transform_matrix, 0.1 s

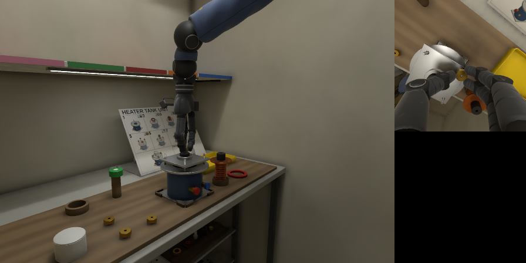R 920 -240 159, 0 0 -100, 49 -87 0, 16, tips 0 -20 177, 15 18 178, -15 18 178. Base. Camera 369 310 344, 66 -73 -17, -74 -67 1
matrix: 0.870 0.494 0.002 0.920 0.494 -0.870 0.003 -0.240 0.003 -0.002 -1.000 0.159; gripper: 0.016; thumb: 0.000 -0.020 0.177; index: 0.015 0.018 0.178; middle: -0.015 0.018 0.178
base: 0.000 0.000 0.000

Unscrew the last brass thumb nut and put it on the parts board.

matrix: 0.965 0.263 0.002 0.920 0.263 -0.965 0.004 -0.241 0.003 -0.004 -1.000 0.160; gripper: 0.021; thumb: 0.000 -0.023 0.177; index: 0.015 0.022 0.178; middle: -0.015 0.021 0.178
